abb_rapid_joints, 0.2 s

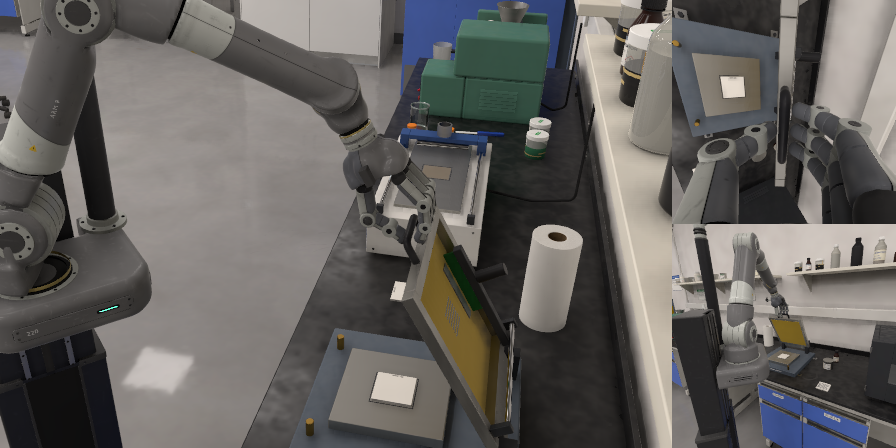R joints -64 18 3 100 -31 41 25, 366 579 439, 36 36 -86, 61 61 51, 17, tips 0 -21 175, 30 19 178, 0 19 178, -30 19 178. Torso joints 930. Camera 1235 -118 1083, -73 46 -50, 53 85 1
MoveAbsJ [-64.4,17.7,2.7,99.7,-30.8,41.5,24.6], vmax, fine, tool0;
g_MoveTo 16.7;
Set_thumb [0.0,-21.3,175.3];
Set_index [30.3,18.7,177.8];
Set_middle [0.0,18.7,177.8];
Set_ring [-30.3,18.7,177.8];
Set_torso [930.0];

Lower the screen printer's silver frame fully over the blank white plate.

MoveAbsJ [-64.9,16.8,2.4,101.6,-31.2,39.9,26.2], vmax, fine, tool0;
g_MoveTo 9.8;
Set_thumb [0.0,-17.3,175.3];
Set_index [30.3,14.7,177.8];
Set_middle [0.0,14.7,177.8];
Set_ring [-30.3,14.7,177.8];
